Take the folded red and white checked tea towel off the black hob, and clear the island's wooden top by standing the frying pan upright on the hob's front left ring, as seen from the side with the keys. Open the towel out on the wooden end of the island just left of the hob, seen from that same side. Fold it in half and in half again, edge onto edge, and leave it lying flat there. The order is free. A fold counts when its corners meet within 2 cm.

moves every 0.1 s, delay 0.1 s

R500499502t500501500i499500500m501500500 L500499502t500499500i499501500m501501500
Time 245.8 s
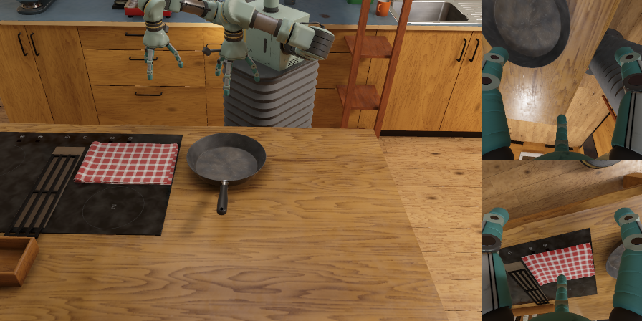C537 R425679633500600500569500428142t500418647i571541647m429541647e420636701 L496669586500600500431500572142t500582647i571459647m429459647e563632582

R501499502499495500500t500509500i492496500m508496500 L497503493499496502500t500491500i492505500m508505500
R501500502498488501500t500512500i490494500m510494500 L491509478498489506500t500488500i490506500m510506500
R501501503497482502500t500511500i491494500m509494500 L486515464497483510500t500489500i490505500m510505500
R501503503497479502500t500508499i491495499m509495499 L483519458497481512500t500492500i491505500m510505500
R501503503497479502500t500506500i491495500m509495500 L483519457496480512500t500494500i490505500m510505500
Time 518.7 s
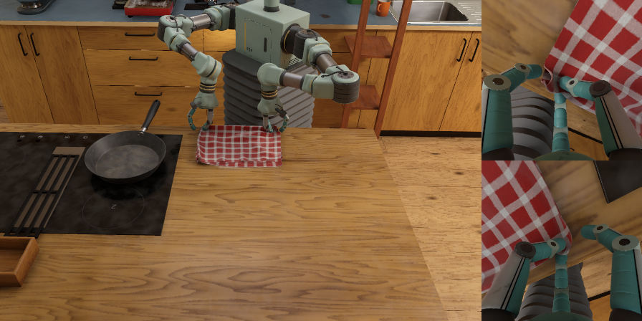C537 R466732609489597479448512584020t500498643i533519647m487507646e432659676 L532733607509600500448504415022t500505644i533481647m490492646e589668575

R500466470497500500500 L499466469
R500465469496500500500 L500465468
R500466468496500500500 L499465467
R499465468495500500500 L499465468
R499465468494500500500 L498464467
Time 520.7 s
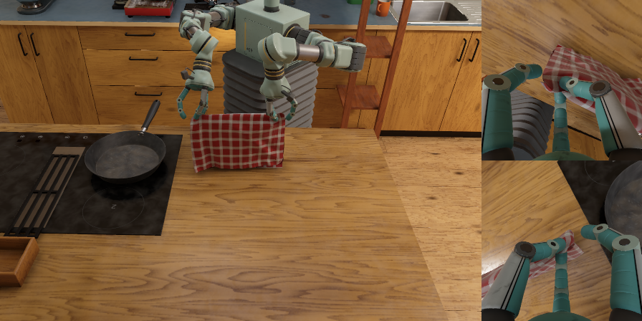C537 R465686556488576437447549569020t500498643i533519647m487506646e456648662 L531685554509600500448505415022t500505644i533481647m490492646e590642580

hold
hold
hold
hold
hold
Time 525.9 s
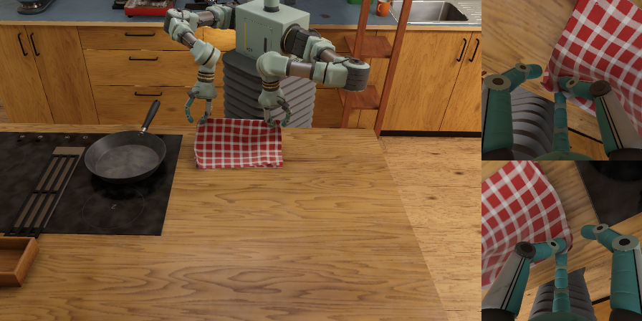C537 R466715595489596475448515584020t500498643i533519647m487506647e440650671 L532716590509600499448504415022t500505644i533481647m490492646e595659578

R501524522503500500500 L501524523
R501523520 L500523521
R501521518502500500500 L500522520
R501520516 L500520518
R500518514 L501518516
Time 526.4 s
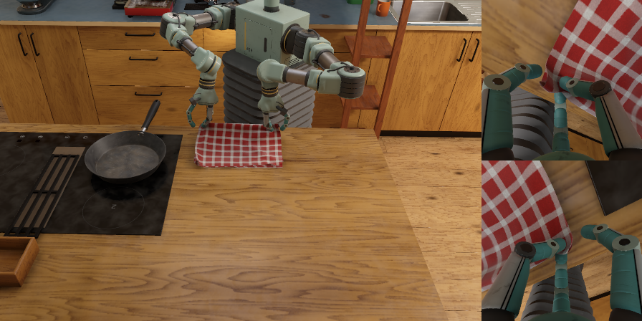C537 R466726604489597479447512584020t500498643i533519647m487506647e435655674 L532727599509600499448504415022t500505644i533481647m490492646e593664577

R500515512 L501515515
R500512511 L501512513
R501507508 L500507509
hold
hold
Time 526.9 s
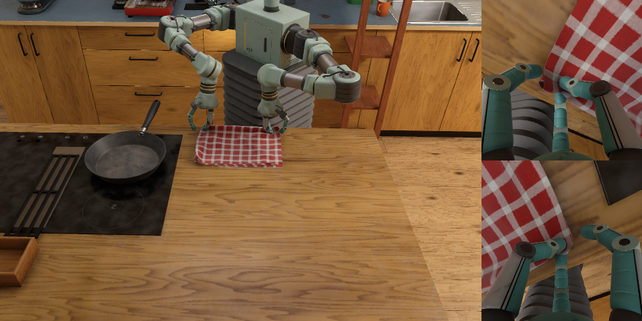C537 R466732608489597479447512584020t500498643i533519647m487507647e433659676 L532733604509600499448504415022t500505644i533481647m490492646e590668576

hold
Rt500488502i486492500m497503499 Lt500509501i486508500m494499500
Rt500466503i493496500m484510500 Lt500532502i494504500m480491501
Rt500455502i503501500m474517499 Lt500540501i502499500m470486500
Rt500470500m480512500 Lt500527501m479489501
Rt500492500m491505500 Lt500507500m492495500
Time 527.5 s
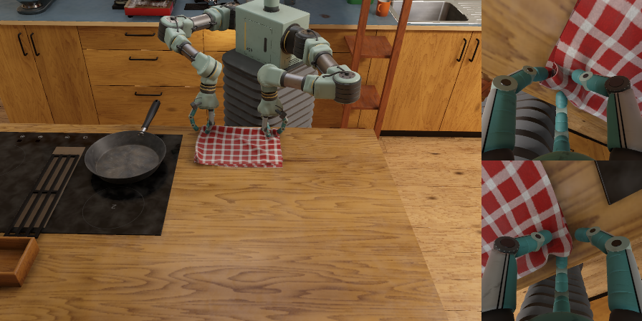C537 R466732608489597479448512584045t500468646i526515647m475514646e432659676 L532733604509600499448504415046t500532646i527485647m474485647e590668576

Rt500504501m499500501 Lt500497501m501500500
Rt500506501m501499501
hold
Lt500499500
hold
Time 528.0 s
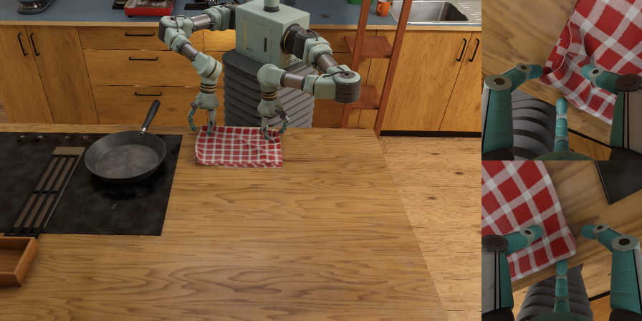C537 R466732608489597479448512584060t500462647i533519647m467519647e433659676 L532733604509600499448504415060t500538647i533481647m467481647e590668576

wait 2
R500498502 L500498502
R500497502 L500496502
R500494503 L500494503
R500488503 L500488503
R500481503 L500482503
R500472501 L500474502
R500469500 L500472500
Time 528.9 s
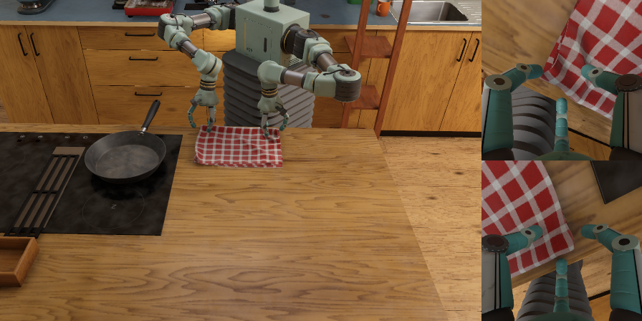C537 R466728608489597479447512584060t500462647i533519647m467519647e432657676 L532729605509600499448504415060t500538647i533481647m467481647e590667576

R500475500 L500478500
hold
hold
hold
hold
hold
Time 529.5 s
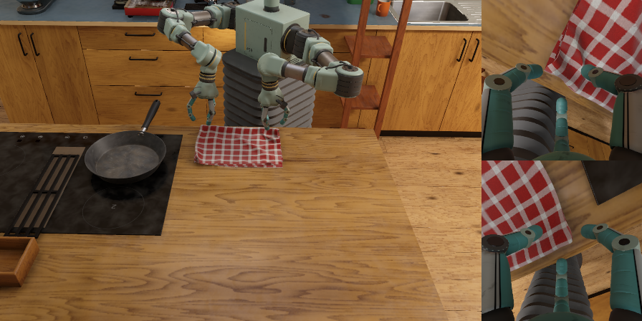C537 R466721608489597479448512584060t500462647i533519647m467519647e433652677 L532723604509600499448504415060t500538647i533481647m467481647e590663576

R503500497503500499500 L501498490502493501500t500491500i492504500m507504500
R505500492505500497500 L501497478503486502500t500488500i489506500m510506500
R508501488508500496500 L501497468504480503500t500488500i489506500m510506500
R509501487508500495500 L501497466505479503500t500496499i495503498m505503499
R508502488508500496500 L501497467505478503500t500486494i482510491m518510492
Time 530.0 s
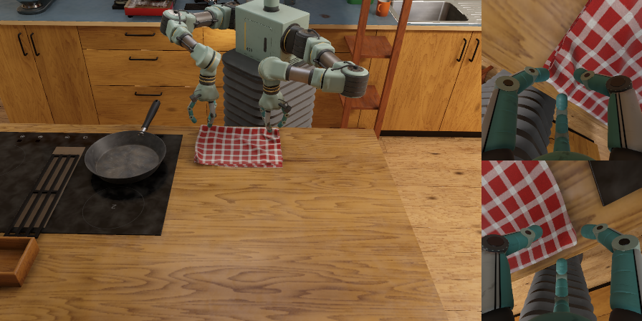C537 R468722605492599486448508585060t500462647i533519647m467519647e436652674 L532722597507600504463506408037t500526647i523487647m476486647e596664577

R507503489507500496500 L501496467504478503500t500498499i497502499m503502499
R506504491506500496500 L500496468504479503500t500488495i485509493m515508493
R506505492506500496500 L500497468504479503500t500504503i506496504m495497504
R505506494505500497500 L500498468505479503500t500496499i494503498m506504498
R505507495504500498500 L501499468505479503500t500507504i509495505m492495505
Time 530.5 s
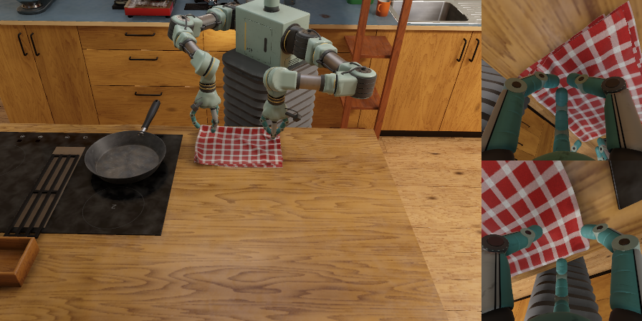C537 R471724600498600497448502585060t500462647i533519647m467519647e444655667 L532721582499599513493513401017t500518644i513493643m486492643e602666580

R504509497 L501499469505479502500
R502510498501499499500 L501500471506479501500e499499500
R501511500 L501500472506479500500
R500511501501500500500 L500501473507480500500
R500510502 L501503475507481500500
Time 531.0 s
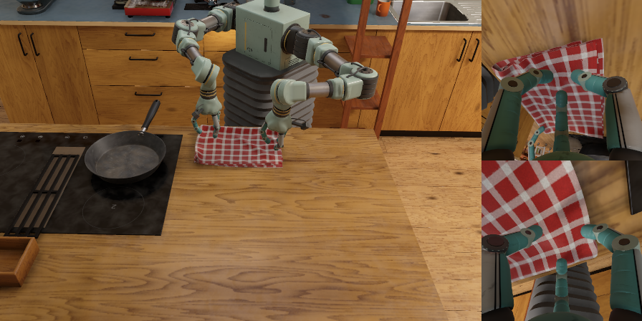C537 R473728598500600500447500585060t500462647i533519647m467519647e448659664 L533722568492597521524522406029t500523647i519489647m480488647e604666580

R500510502 L501505477506483500500
R500509502 L501506482505486500500
R501508502 L500508487503490501500
R500506502 L500510493502494500500
R500505502 L500512498500497500500
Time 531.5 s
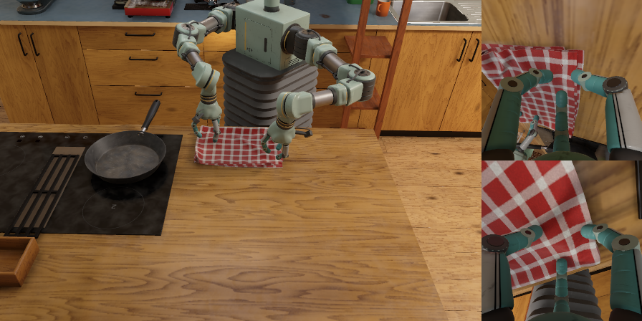C537 R473733598500600501448499585060t500462647i533519647m467519647e448662664 L533725559486595527544530415030t500523647i519489647m480488647e602668580

L500508501500499500500
hold
hold
hold
R500501502i499501499 L500503501
L501508501
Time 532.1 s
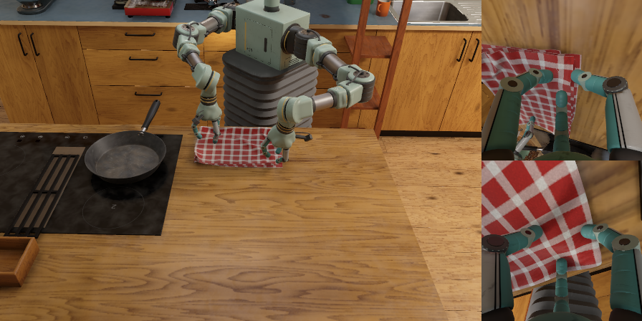C537 R472734598500600501448499585060t500462647i533519647m467519647e449663664 L533728559486595527545530416030t500523647i519489647m480488647e602669579

Rm501500499 L501511502
R500501502t500499500 L500510502
L500507502
L500505501
Rm500500501 L500503501
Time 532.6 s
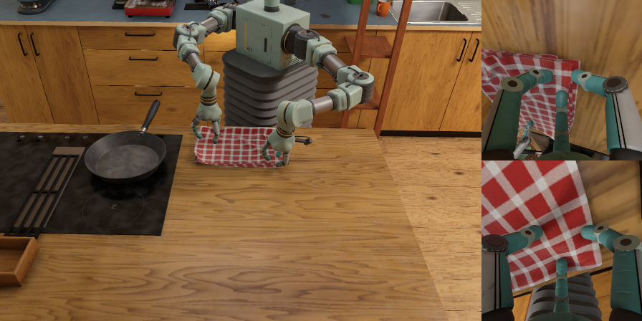C537 R473734598500600500448500585060t500462646i533519646m467519646e448663664 L533732559486595527545530416030t500523647i519489647m480488647e602671579

Ri500500501 L500502501
hold
Rt500499501 L500501502
L500501504
L501500507
L501500509t500502501
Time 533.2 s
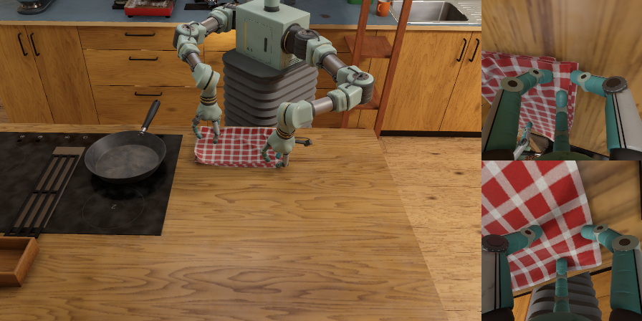C537 R473734598500600500448499585060t500462647i533519647m467519646e449663664 L533733559486595526546530416029t500522646i519489647m480488647e602671579

L502500509t500503501
Rm500501501 L502500509
Rt500499500 L502500509
L502500509t500503501
Rm500501500 L501501509
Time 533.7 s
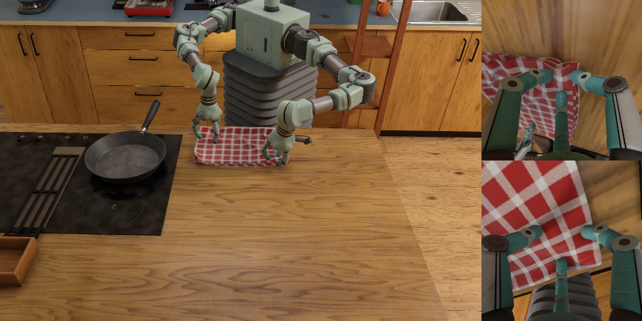C537 R473734598500600500448500585060t500462647i533519647m467519647e449663664 L533733562485595526545530416029t500522646i519489647m480488647e604671580

L501501507
hold
hold
Lt500503502
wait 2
Ri500500499 L500501499t500504502
L500501495
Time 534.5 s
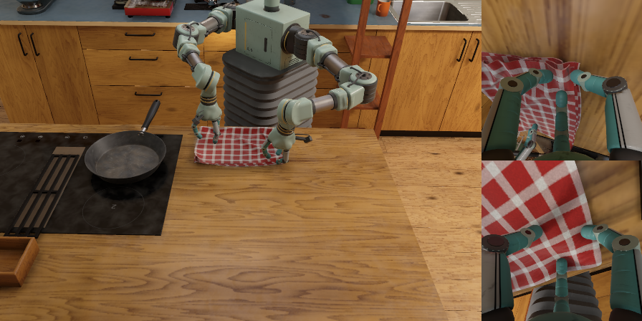C537 R473734598500600500448499585060t500462647i533519647m467519647e449663663 L533733564485595526545530416029t500522647i519489647m480488647e605671581

L500501492
L500500491
Ri500500501 L499499491t500506502
L499498492
L499494494t500506501
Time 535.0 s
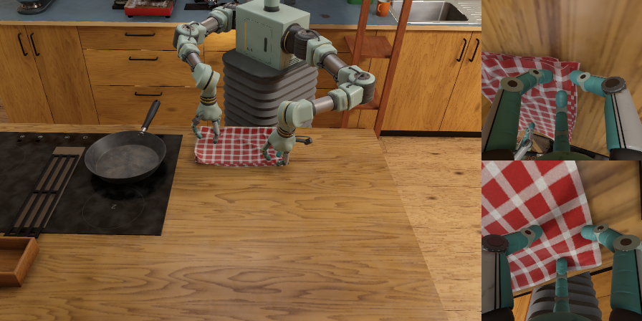C537 R473734598500600500448500585060t500462647i533519646m467519647e449663664 L533733560486595527545530416029t500522647i519489647m480488647e603671580

Rt500499500 L499491497499502500500
L497489498497507500500
L495488499494512500500t500498500
R500501502 L493489499492516500500t500496499
L492489499491518501500
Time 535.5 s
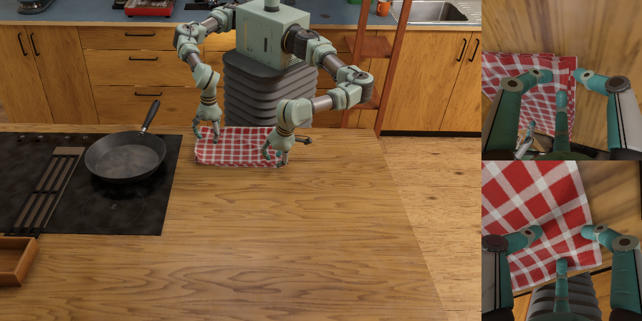C537 R473734598500600501448499585060t500462646i533519647m467519647e449663664 L532730558487596525540528413032t500527648i519489647m480488647e601670579

L492490499491519501500
L493491499492520501500
L493494500492520500500
L494496500493521499500
L494498501494521499500
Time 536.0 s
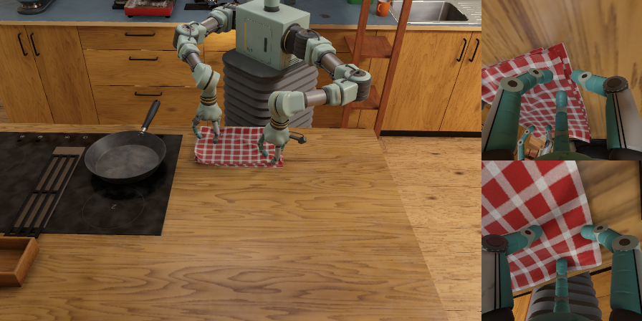C537 R473734598500600501448499585060t500462646i533519647m467519647e449663663 L529727557492598515513516402030t500523647i519489647m480488647e598668578

L495499501494521499500
L494499501494521499500
L494499501494521499500
L494499501494521499500
Ri501500499 L495500501494521499500
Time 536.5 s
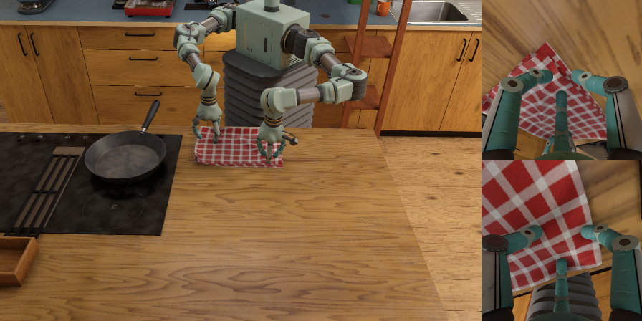C537 R473734598500600501448499585060t500462646i533519647m467519647e449663663 L527727556497600508482507402030t500523647i519489647m480488647e594666577

L495499501494521499500
L495499501495519499500
L496499502496513499500
Ri500500501 L498499502498507500500
hold
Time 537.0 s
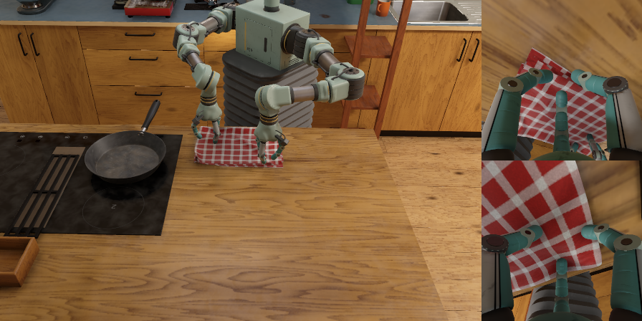C537 R473734598500600501448499585060t500462646i533519646m467519646e449663663 L525727556500600500454500411030t500523647i519489647m480488647e592665576

Rm499501501
hold
Rt500499501i499500500 Lt500490500i510494500m508505500
Li513493501m510506500
Li513492500
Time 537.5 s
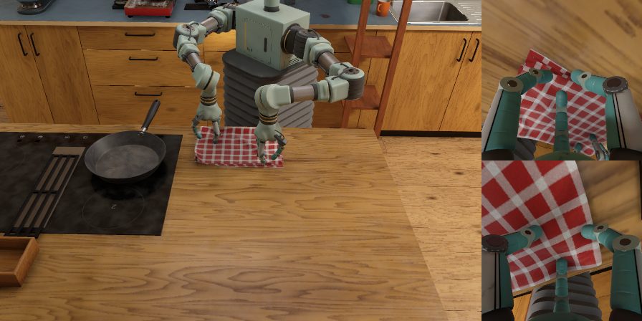C537 R473734598500600501448499585060t500462647i533519647m467519647e449663663 L525727556500600500452500412029t500521647i521488647m481489647e592665576

Li514492500
hold
hold
hold
Rt500498500m499501500
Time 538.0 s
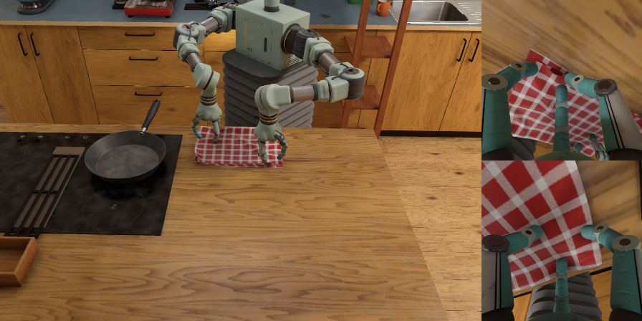C537 R473734598500600500448500585060t500462647i533519647m467519647e449663664 L525727556500600500452500412031t500514647i539477647m490494647e592665576

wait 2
L500506502
L500513502e496502499
Rm500501500 L500517503e497504499
L500516502
L500512502
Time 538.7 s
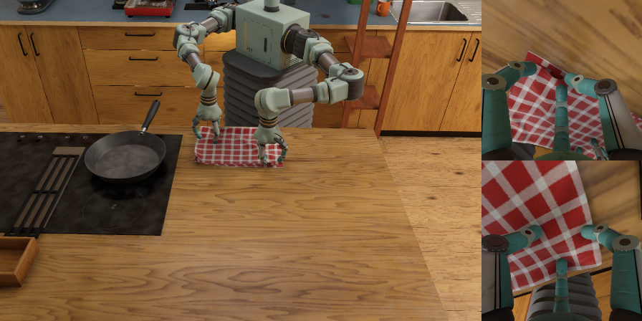C537 R473734598500600500448500585060t500462647i533519647m467519646e449663664 L525731556500600500452500412031t500513647i540477647m490494647e592666576

L500509502
L500504501
Lm499500500
Rt500499500
hold
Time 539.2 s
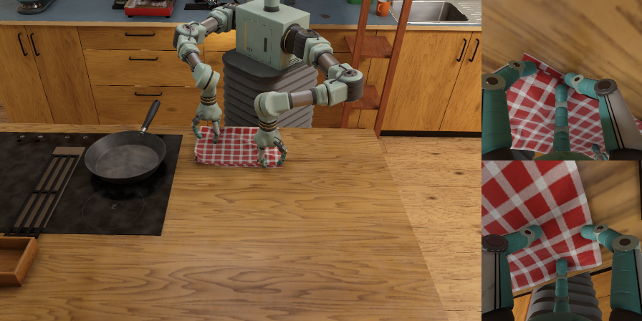C537 R472734598500600500448500585060t500462647i533519647m467519646e449663663 L525734556500600500452500412031t500513647i541477647m491494646e592667576

Rm500501501 L501502501
Lt500495500i490505500m502502501
Li490505503
Li486508501
Rm499501501 Lt500498500i485509499
Li484510498
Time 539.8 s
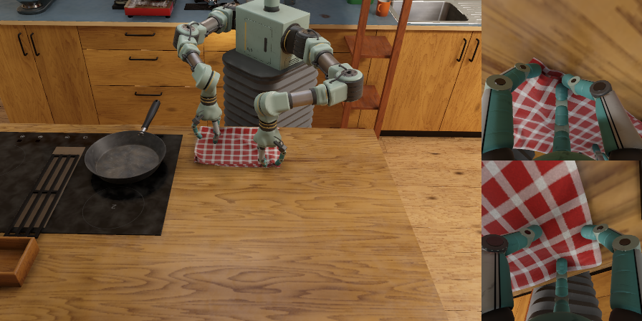C537 R473734598500600500448500585060t500462646i533519647m467519647e449663663 L525734556500600500452500412021t500509647i532481648m492496647e592667576

Li485509497
Li485509497
Rm499501500 Li485508496
Li485508495
Li486508494
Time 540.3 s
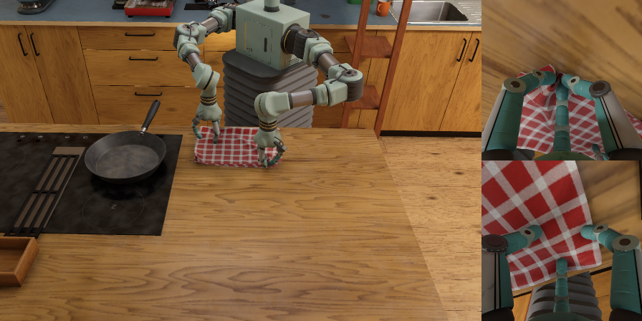C537 R473734598500600501448499585060t500462646i533519647m467519647e449663663 L525734556500600500452500412006t500509647i514492645m493497647e592667576

Rt500500501 Li486508494
hold
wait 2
L500498502
Rt500499499 L500494503i489506494
L500490504
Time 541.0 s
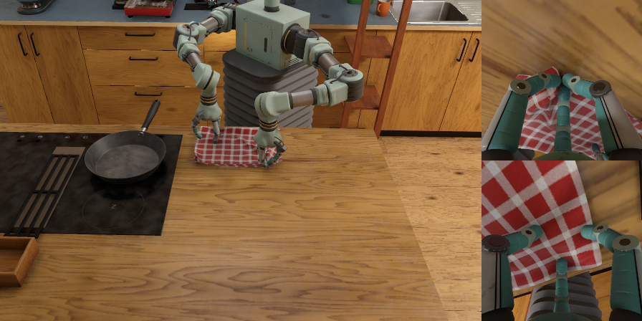C537 R473734598500600500448500585060t500462647i533519647m467519646e449663663 L525734556500600500452500412004t500510648i509495644m490498647e592667576

L501487506
L501484508
L502483511
Rt500500501 L501483513
L502484514
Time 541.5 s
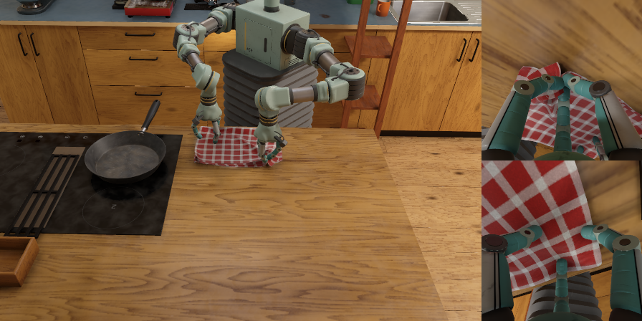C537 R473734598500600501448499585060t500462646i533519646m467519646e449663663 L525729558500600500452500412002t500509647i504498642m488497649e593665577

L501488510
Ri500499500 L501493506
Rm500500501
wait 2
Rt500499500
L500498502500499500500
L499499503500494500500
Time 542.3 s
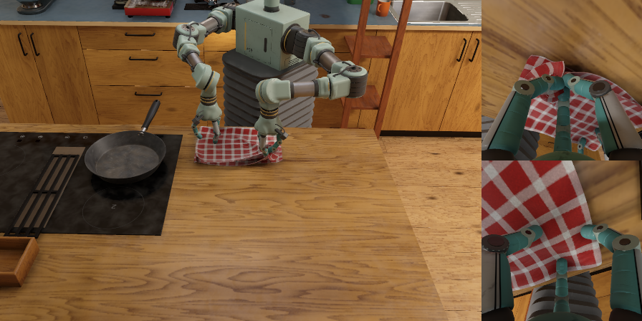C537 R473734598500600501448500585060t500462647i533519647m467519647e449663664 L526725562500600500452500412002t500509647i504498642m488497649e594664577

L499499505500488500500
Ri500500501 L499500507500483500500
L500500508500481500500
Ri500501500 L500500508500480500500
L500500508500480500500
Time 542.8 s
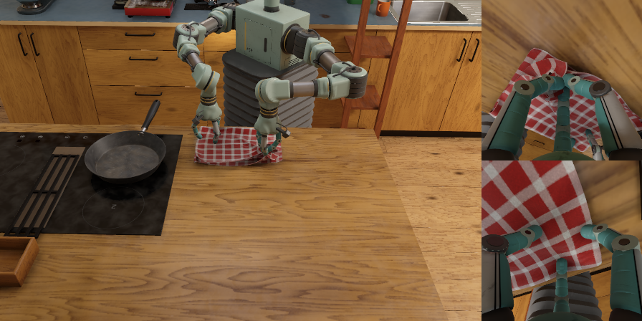C537 R473734598500600501448499585060t500462647i533519647m467519647e449663663 L525725563500600500468500405002t500510648i504498642m488497649e594664577

L499500508500480500500
Rm499500500 L500500508500481499500
L500500506500487499500
L500499503500493500500
hold
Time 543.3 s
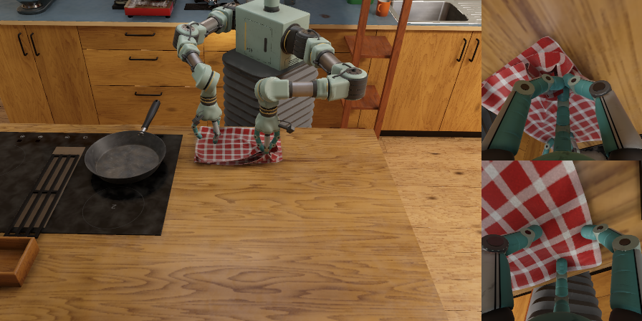C537 R473734598500600501448499585060t500462647i533519647m467519647e449663663 L525726566500600500496500400002t500510648i504498642m488496649e594666577

L500498501
hold
L499497502500501500500
L496490504500505500500
L493481506500510500500
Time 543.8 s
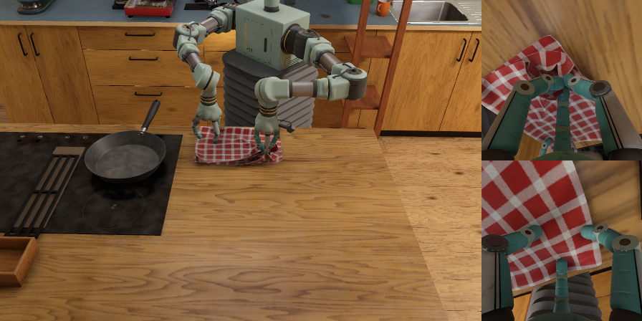C537 R473734598500600501448499585060t500462647i533519647m467519647e449663663 L525726566500600500497500400002t500510648i504498642m488496649e595666577

L490475508500513500500
L489474509500513500500
L488476510500511500500
L489478511500510500500
L492484509
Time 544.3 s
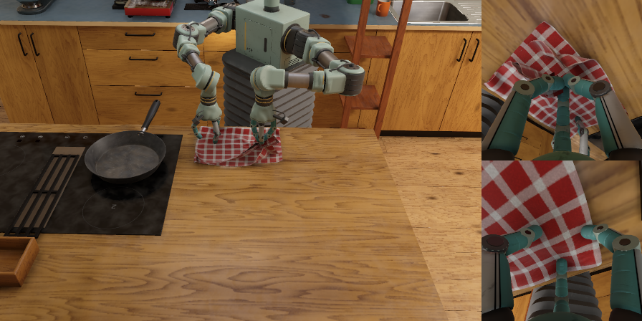C537 R472734598500600501448499585060t500462647i533519647m467519647e449663663 L521716569500600500480500402002t500510648i504498642m488496649e591662576

Rm500500501
Rm500500501 L499497502500501500500
Rm501500500
Rm500500499
R500499502m500500499
hold
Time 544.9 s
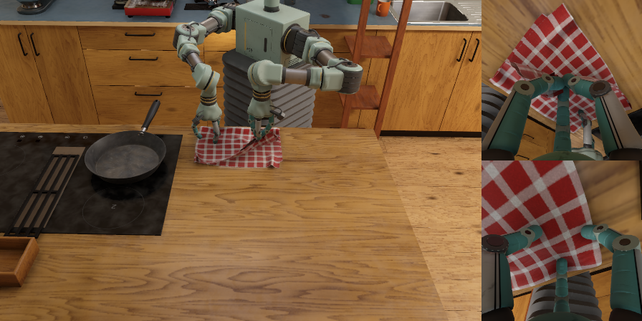C537 R473734598500600501448499585060t500462647i533519647m467519646e449663663 L519714571500600500476500403002t500510648i504498642m488496649e589660576

Rm500500501
L500498502
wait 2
L502503496500502500500
L506510487500504500500
L509517479500507500500
L510520476499507500500
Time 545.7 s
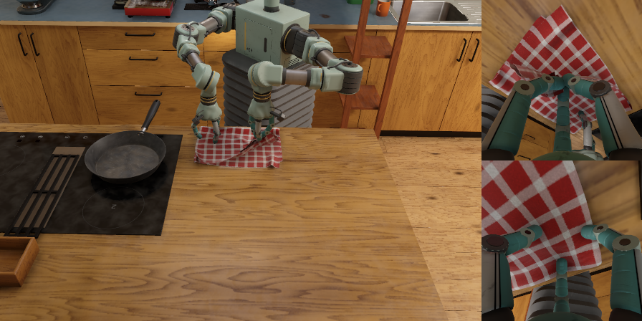C537 R472734598500600501448499585060t500462647i533519647m467519647e449663664 L520715569500600500474500404002t500510648i504498642m488496649e590660576

Rt500501500 L509519477499508500500
L508519480499507500500
L507517483500507500500
L507517486500506500500
L505515489500505500500
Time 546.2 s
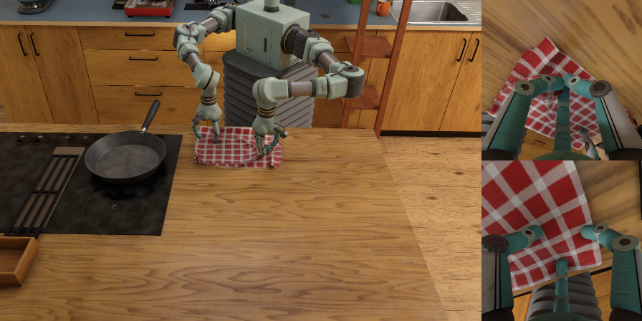C537 R473734598500600501448499585060t500462647i533519647m467519647e449663664 L523724559500600500463500407002t500510648i504498642m488496649e592664576

L504514492499504500500
L503512495499503500500
L502511498
Rt500499500 L501508499
hold
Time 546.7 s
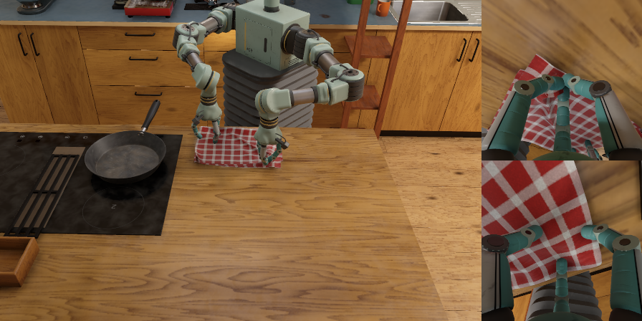C537 R473734598500600501448499585060t500462647i533519647m467519647e449663664 L525731555500600500458500409002t500510648i504498642m488496649e592666576

hold
hold
hold
Rm500500499 L500498502500501500500t500509499i513492504m495494499
Li512493503
Rt500501500 Li512493502m496495498
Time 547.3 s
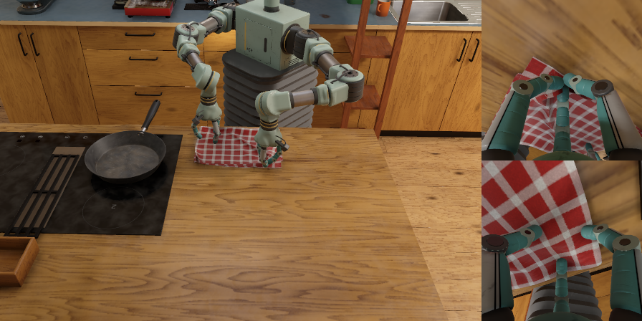C537 R472734598500600501448499585060t500462647i533519647m467519646e449663664 L525732555500600500457500410010t500514647i508495643m487494648e592667576

Lt500503500i513492502m498498499
Li513492502
Rm500500501 Li514492502
Li514492501
hold
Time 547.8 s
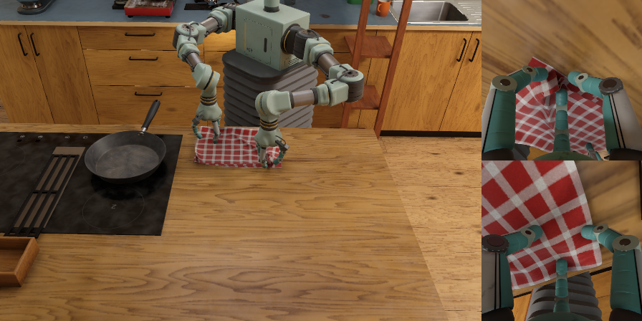C537 R473734598500600500448499585060t500462647i533519647m467519646e448663664 L525732555500600500457500410031t500519647i528484647m484490647e592667576

hold
hold
hold
L500489501t500497500i492504500m503502500
L501479502500499500500i489506500
Rt500499500 L504474504500496500500i489506500m502501500
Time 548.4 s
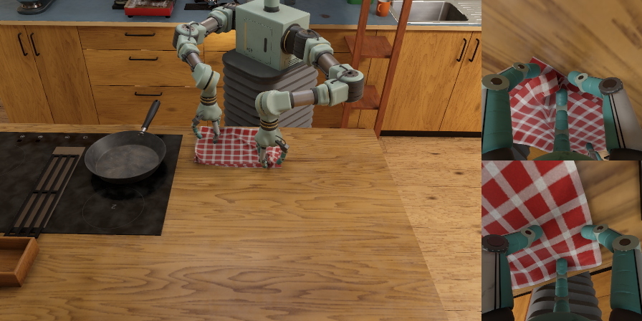C537 R473734598500600501448499585060t500462647i533519647m467519647e449663664 L525732555500600500457500410035t500518647i534480647m484491647e592667576

R500499502 L509479508500493500500i489506500
L515487513500488500500i489506500
L519494516500484500500i494503500m501501500
L522498519500481500500t500494497i494504496m508505496
L524501520500480500500t500501500i496503500m500500499
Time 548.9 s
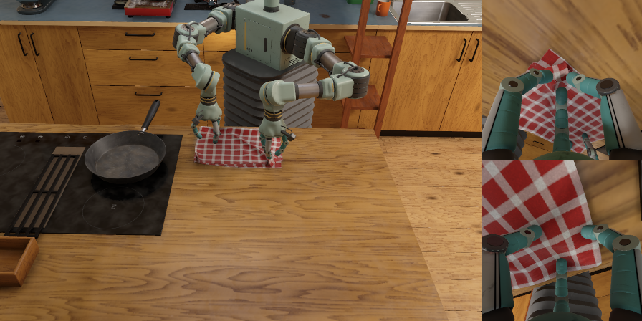C537 R472734598500600501448499585060t500462647i533519647m467519647e449663664 L530724558500600500469500405020t500516647i518489647m486492647e597665578

Rt500500501 L524501521500480500500t500501500m498499500
L523501519500481500500
L516500514500487500500m498499501
hold
hold
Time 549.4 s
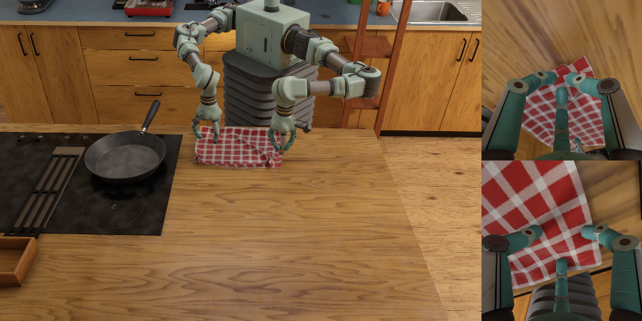C537 R473734598500600500448499585060t500462647i533519647m467519647e449663664 L539725565500600500496500400016t500515646i514492647m486492646e608667582

Rt500500499m500501500
hold
L500500502t500497500i496502499m503502500
L502506503502500503500t500497499i494503497m505503498
L503512505503500505500t500487494i482511489m517510490
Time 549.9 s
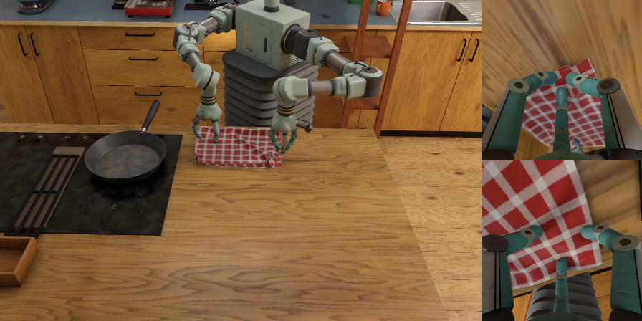C537 R472734598500600501448499585060t500462646i533519647m467519647e449663664 L540725566500600500498500400015t500515646i513492647m486492646e608667582

L504516505504500507500t500498499i496502498m504502498
L503516505503500507500t500490495i487507492m513507492
L502513504503500506500t500503503i504497504m496497504
L501510503t500502502i502498502m499498502
L501507503t500503502i504497503m496497503
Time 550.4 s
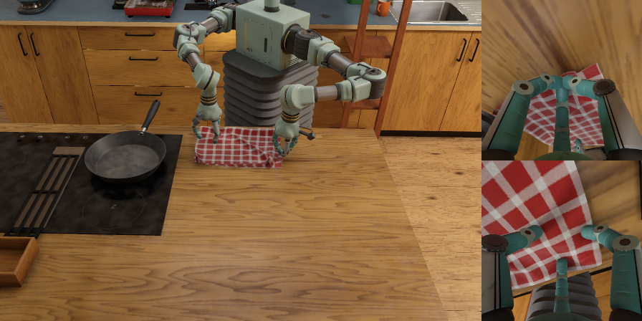C537 R473734598500600501448499585060t500462646i533519647m467519647e449663664 L541732567491600504497504400000t500509644i506497644m493497644e613670585

L500505502
L500504502m498499501
Rm500499500 L500504501
Rt500500501
hold
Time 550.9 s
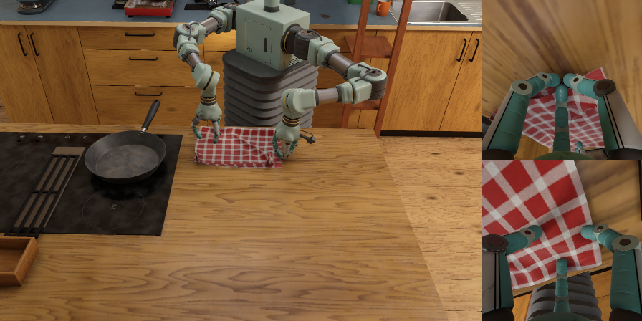C537 R472734598500600501448499585060t500462646i533519647m467519647e449663664 L541735568490599505497505400007t500511646i510494646m490494646e614670585

Lt500501501
Rm500501500 Li501500500
Rt500500499
Lt500512501
L500501502t500515500
L500501502500500500500t500517501i501500501
Lt500519501
